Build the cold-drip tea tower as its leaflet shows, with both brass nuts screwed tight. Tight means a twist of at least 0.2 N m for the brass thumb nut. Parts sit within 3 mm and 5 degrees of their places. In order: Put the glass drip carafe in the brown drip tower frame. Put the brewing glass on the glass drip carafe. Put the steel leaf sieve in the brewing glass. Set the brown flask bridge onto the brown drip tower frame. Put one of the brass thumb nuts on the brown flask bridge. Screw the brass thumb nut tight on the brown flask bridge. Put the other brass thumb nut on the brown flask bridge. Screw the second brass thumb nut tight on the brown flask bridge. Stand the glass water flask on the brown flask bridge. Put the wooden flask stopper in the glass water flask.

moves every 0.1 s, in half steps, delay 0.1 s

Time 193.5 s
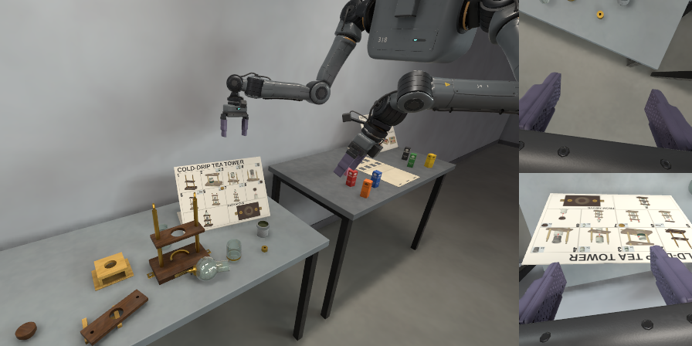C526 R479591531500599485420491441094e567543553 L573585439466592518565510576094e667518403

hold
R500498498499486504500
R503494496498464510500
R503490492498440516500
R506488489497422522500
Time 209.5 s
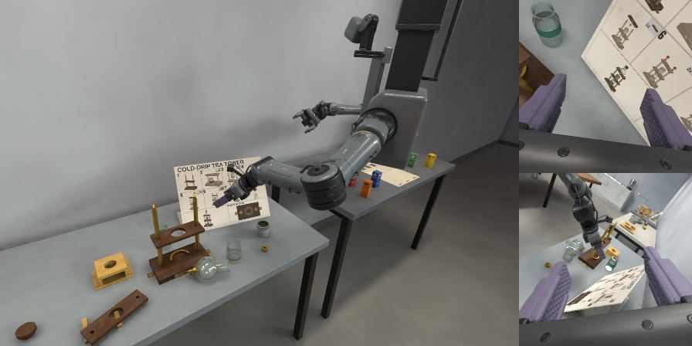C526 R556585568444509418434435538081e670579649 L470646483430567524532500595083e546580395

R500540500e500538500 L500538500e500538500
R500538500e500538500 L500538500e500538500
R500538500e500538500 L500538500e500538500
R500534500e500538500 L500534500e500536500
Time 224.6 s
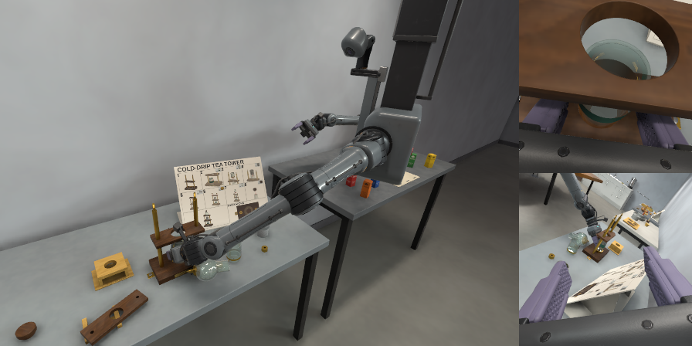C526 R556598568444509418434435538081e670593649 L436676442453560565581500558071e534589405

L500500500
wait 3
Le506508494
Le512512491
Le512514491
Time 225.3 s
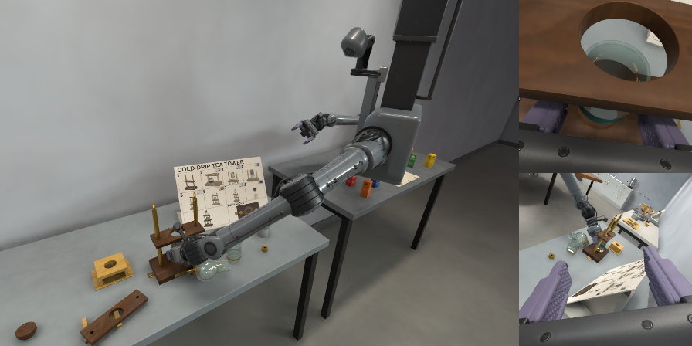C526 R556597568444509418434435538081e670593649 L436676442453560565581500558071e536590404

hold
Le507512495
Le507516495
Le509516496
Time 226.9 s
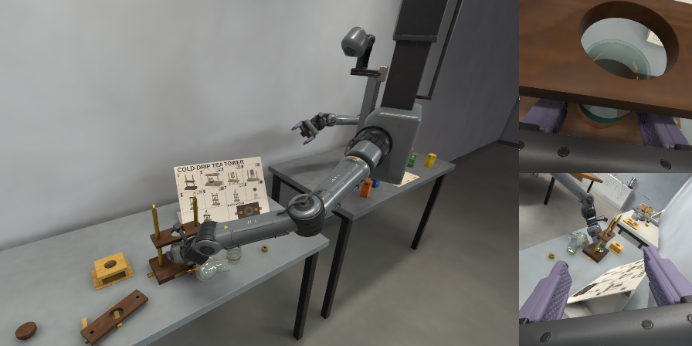C526 R556598568444509418434435538081e670593649 L436676442453560565581500558071e540607406

Le496522519
Le493522519
Le492520521
Le491518523
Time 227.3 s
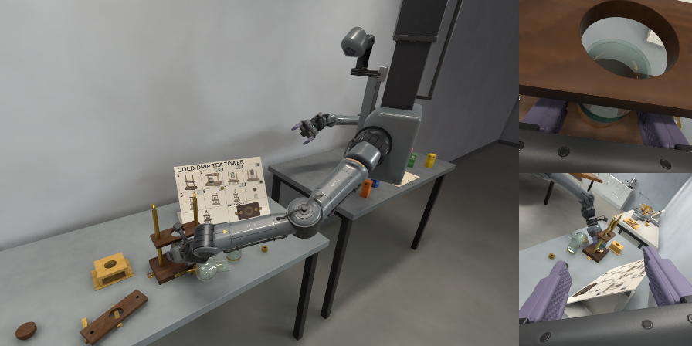C526 R556598568444509418434435538081e670593649 L436676442453560565581500558071e539612410

Le492514521
hold
hold
hold
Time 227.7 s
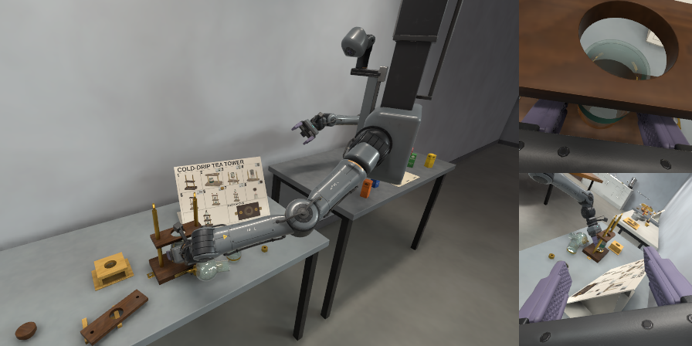C526 R556598568444509418434435538081e670593649 L436676442453560565581500558071e538614413

L512486479
L526472460e538486448
L540464444e552478431
L546462446498498499503e558484437
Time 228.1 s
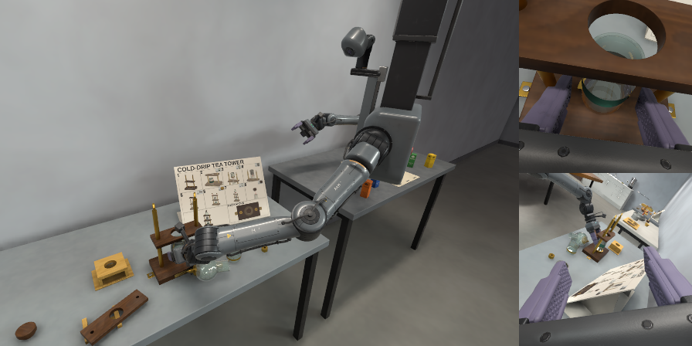C526 R556598568444509418434435538081e670593649 L440672436453560565581500558071e542612407

L548468470499492497500e568508452
L548478493499486497500e577528464
L548486501498482496500e576534473
L551484504498478496505e579542484
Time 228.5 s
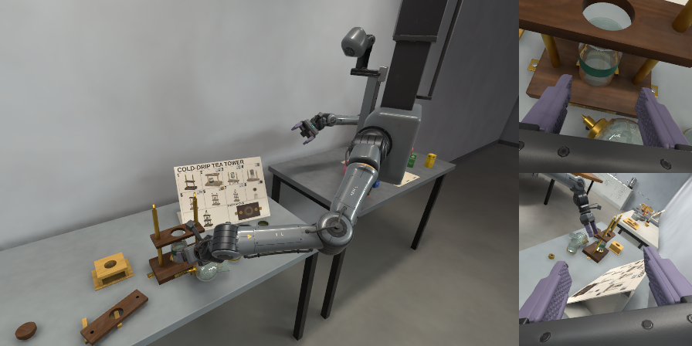C526 R556598568444509418434435538081e670593649 L452666431449563559575500566074e562615394

L565482520498470496500e598564499
L583484532496460495500e614572511
L592484540496454495500e614564518
L591482542499454497505e604552524
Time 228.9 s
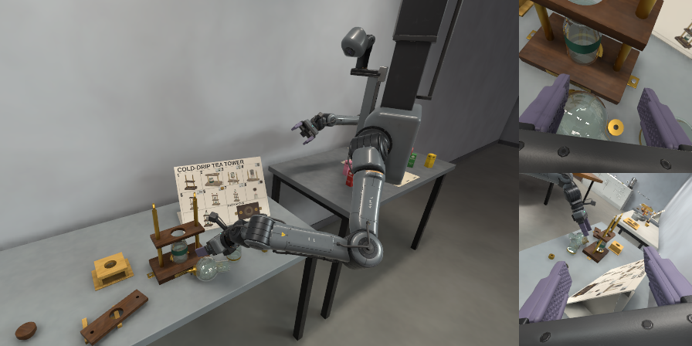C526 R556598568444509418434435538081e670593649 L470662436436566540553500585076e585629396

L590480541500456500500e598542530
L589480538499456502500e593538539
L588490540500454504500
L578502541500458504500
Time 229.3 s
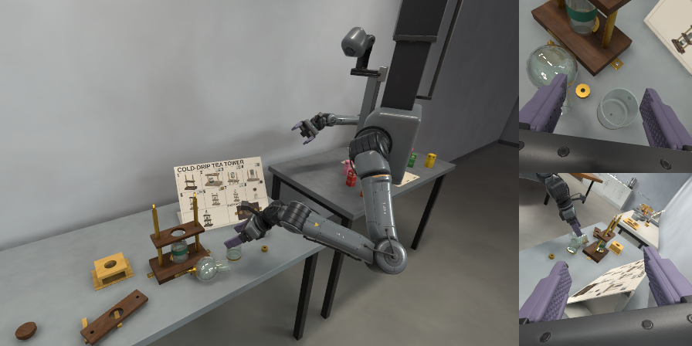C526 R556598568444509418434435538081e670593649 L490658444425565515519500598081e608639405

L543522530501474503500
L506536513502488501503
L495524501
L497506498499500502500
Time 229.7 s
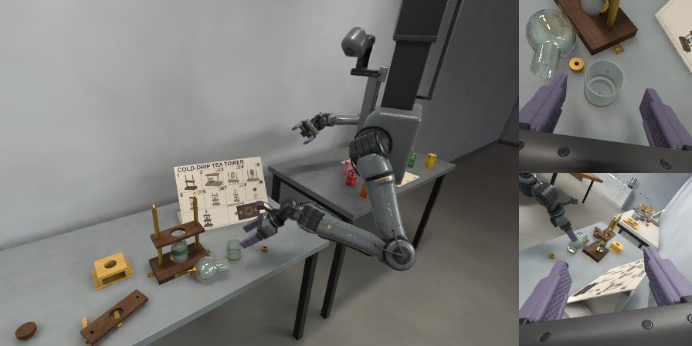C526 R556597568444509418434435538081e670593649 L495663448424564505506499600083e618644415

hold
hold
hold
hold
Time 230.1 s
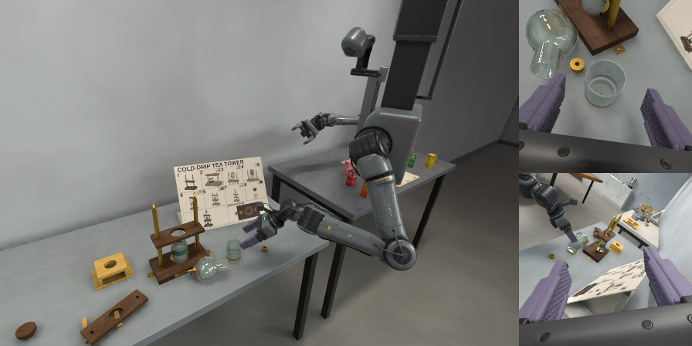C526 R556598568444509418434435538081e670593649 L495664448423564505506500600084e619644415

hold
hold
hold
L497502501
L490516501
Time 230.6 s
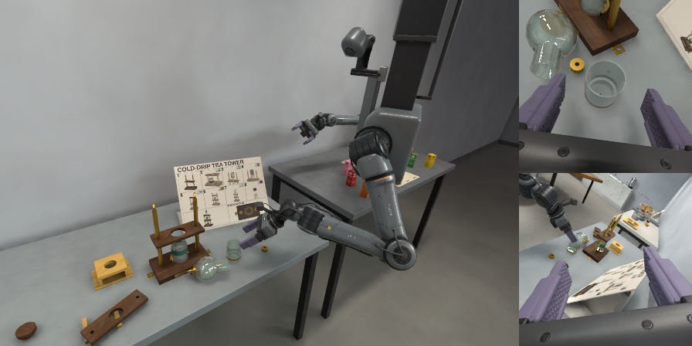C526 R556598568444509418434435538081e670593649 L495664448423564505506500600084e619644415

L480532502
L472544504
L466550506
L470544503
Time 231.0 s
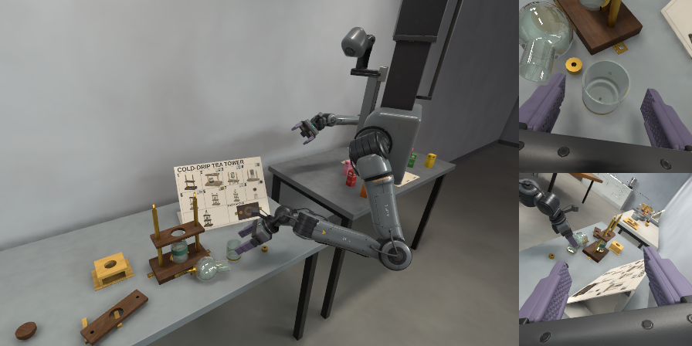C526 R556598568444509418434435538081e670593649 L489673449423564505507500600084e615646417

L478532501498500499460e486510512
L488520500498498499460e491508511
L495510501500498500460
L500504500
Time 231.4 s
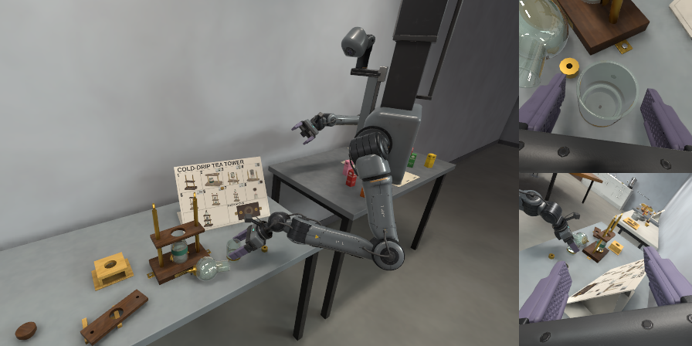C526 R556598568444509418434435538081e670593649 L486678450424564504506501600069e613648419

L501500498500500500460
L501500498500500500460
L500500500500500500490
L500500500500500500490
L500500500500500500490
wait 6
L501500498
hold
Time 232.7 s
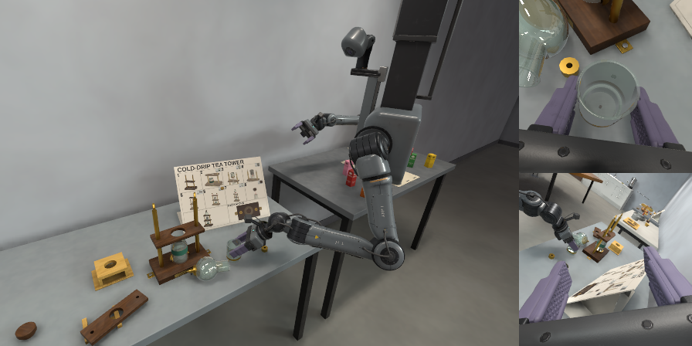C526 R556598568444509418434435538081e670593649 L486678449424564504506500600057e613648419

hold
hold
L500476500
L498450499500502500500
L487426495501506498500e464502490
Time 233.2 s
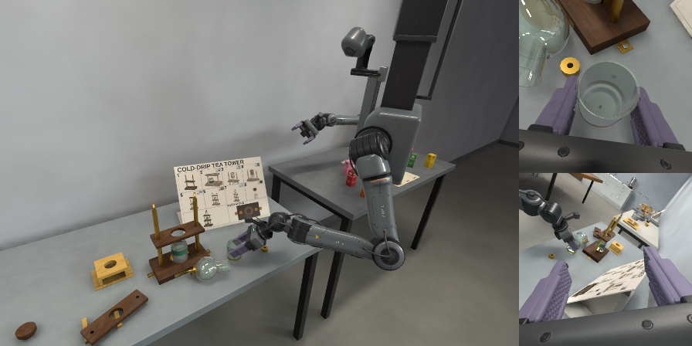C526 R556598568444509418434435538081e670593649 L486675449424564504506500600057e612647418

L475414488501510498500e432502486
L459418476499516497500
L445426463499522497500
L441428458499524497500
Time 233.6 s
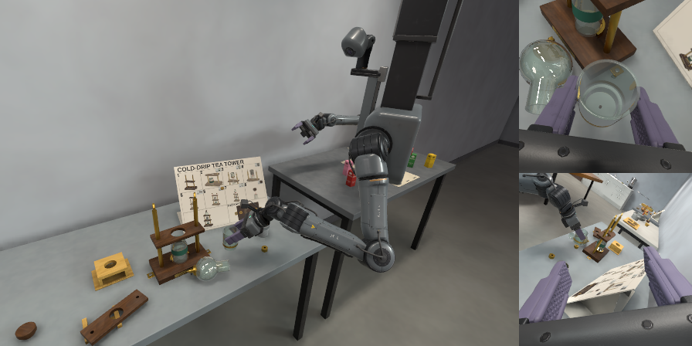C526 R556598568444509418434435538081e670593649 L479657446425565512516501599057e594644411

L440428460499526497500e404428430
L439428462501526498500e417410424
L435430464501526498500e430400429
L432434469500526500500e432406451
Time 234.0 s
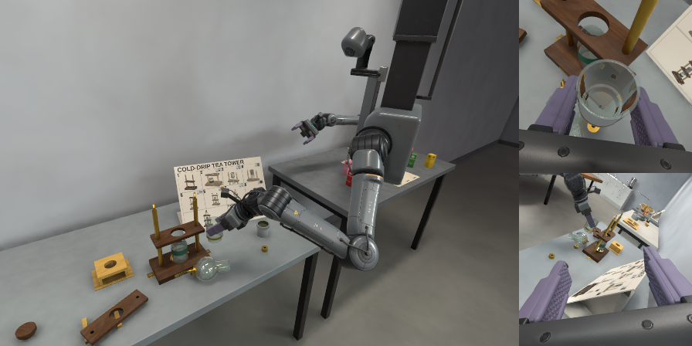C526 R556598568444509418434435538081e670593649 L466642437430566526535500594057e575626395

L427438478501528503500
L420454497501528503500
L416474516501526503500
L420504534501522503500e431448515
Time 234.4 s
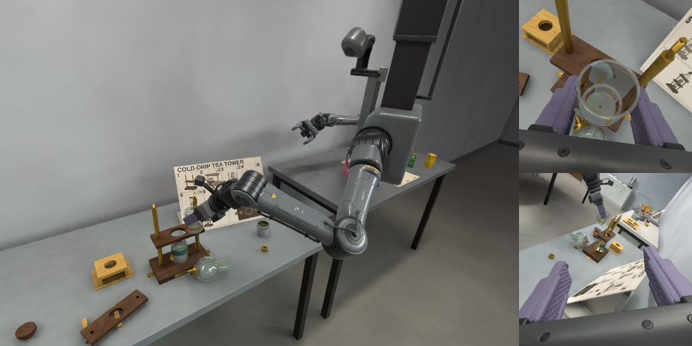C526 R556598568444509418434435538081e670593649 L449630434437566541554500584057e558607392

L434532545501514503500e444476525
L461546535501508503500
L485546517
L497530505
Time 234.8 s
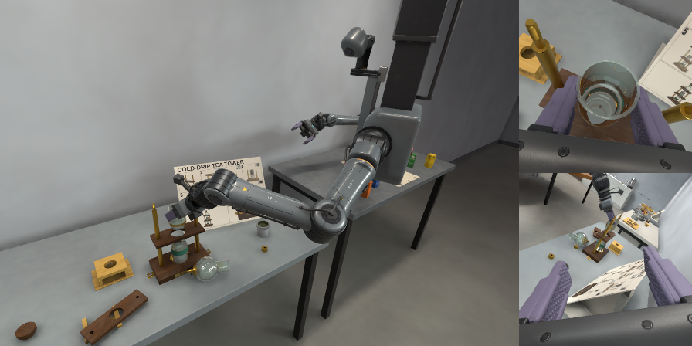C526 R556597568444509418434435538081e670593649 L437636441440565547562500578057e550605396

hold
hold
hold
hold
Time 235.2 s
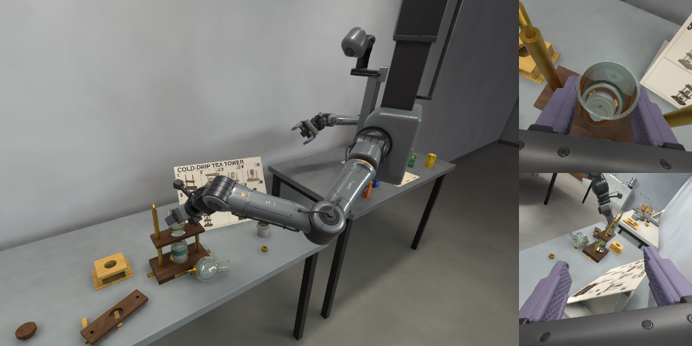C526 R556598568444509418434435538081e670593649 L436639441440564547562500578057e550605396

hold
L501508503
L500516504
L501524503
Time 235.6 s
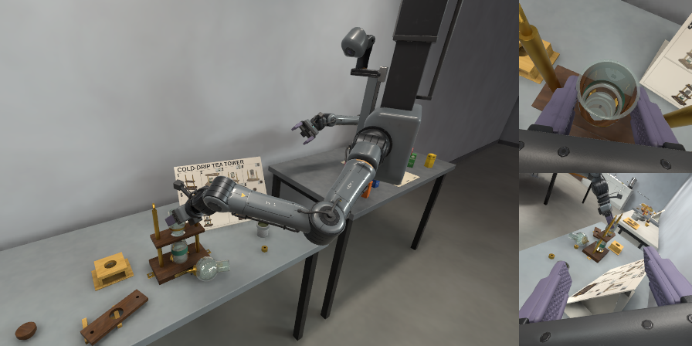C526 R556598568444509418434435538081e670593649 L436640442440564547562500578057e550606396

L500530500
L500526500
L500516500
hold
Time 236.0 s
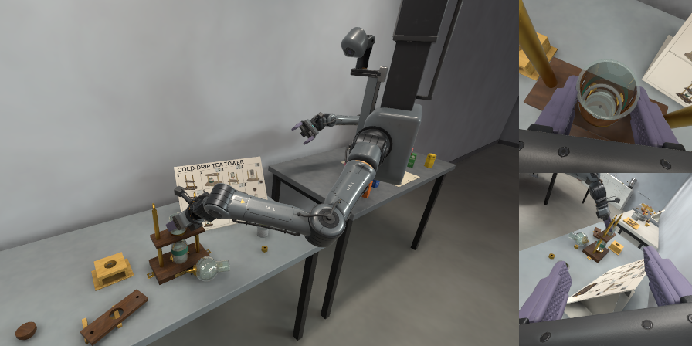C526 R556598568444509418434435538081e670593649 L436646442440564547562500578057e551608397

hold
L500504500500500500515
hold
hold
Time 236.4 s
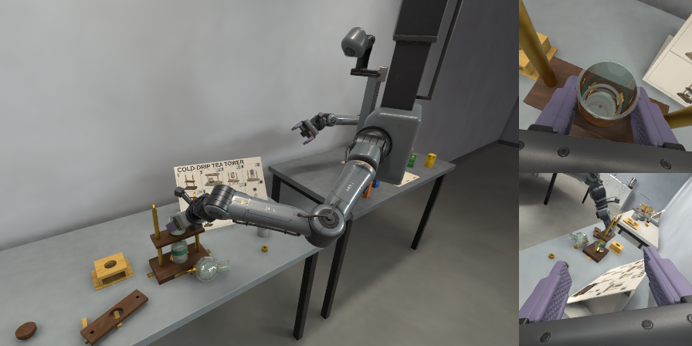C526 R556598568444509418434435538081e670593649 L437646442440564547562501578062e551608397

hold
hold
hold
L513480489
L528462479
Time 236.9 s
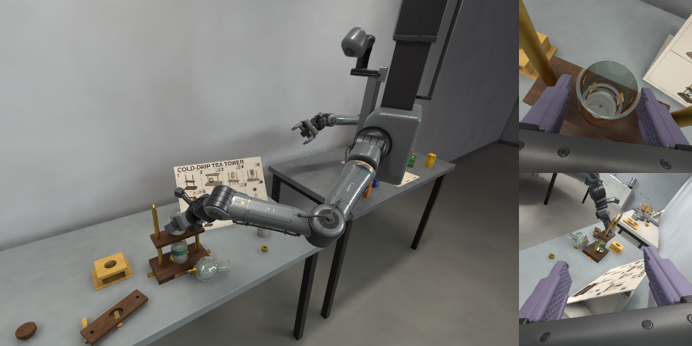C526 R556597568444509418434435538081e670593649 L438645441440564547562500578072e552608396

L542450471e531498479
L554448476500502500500e538510483
L572470500503506502500
L586496527505508503503
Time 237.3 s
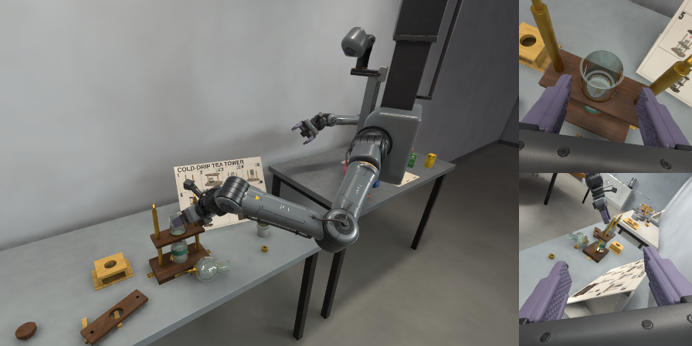C526 R556597568444509418434435538081e670593649 L450635437440563549564501577072e561611392

L591516542505508503500
L589522550507508504505
L587526553507510504500
L585526552506510506500
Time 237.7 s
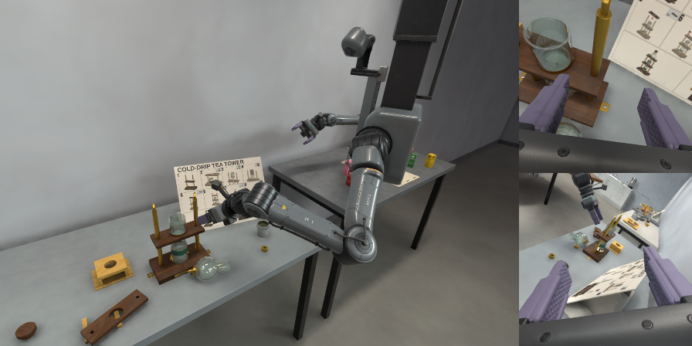C526 R556598568444509418434435538081e670593649 L467638446441560554567499574077e573621393

L586526551506510506500
L588526552507510504503e576550528
L588526552507510504500
L585526552506510506500
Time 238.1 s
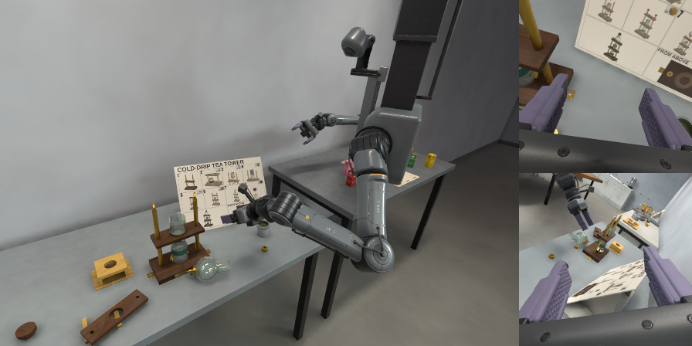C526 R556598568444509418434435538081e670593649 L489645459443554562573499568080e595635400

L586526551506510506500
L586526551507508504503
L586524551508508507500
L584528551508510507500
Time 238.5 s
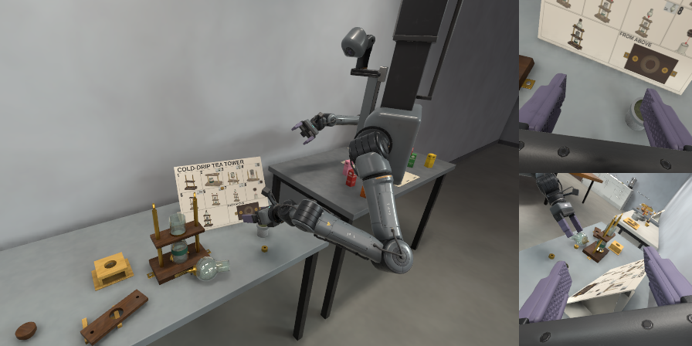C526 R556598568444509418434435538081e670593649 L508650470444548568577500564083e615640408

L576536552507508504500e585512557
L561544550505506503500
L532544540502504504500
L506540525
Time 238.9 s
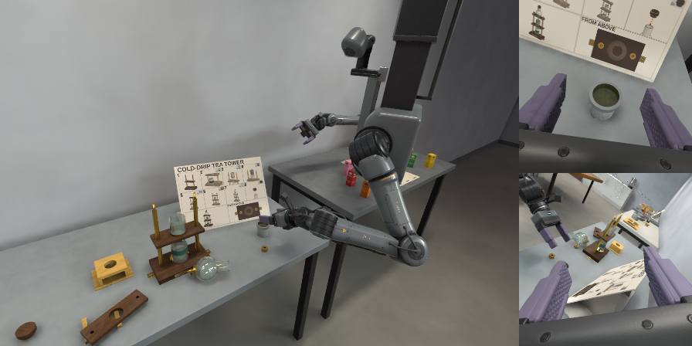C526 R556598568444509418434435538081e670593649 L521658480446544572580500560083e629642418

L496524511500502500500
L496508502
hold
hold
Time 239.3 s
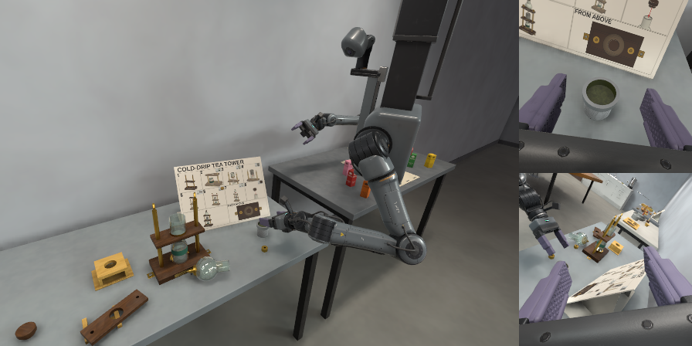C526 R556598568444509418434435538081e670593649 L521663482447544572581500559083e630643421

L492512509
L483528520
L476540530
L475544534
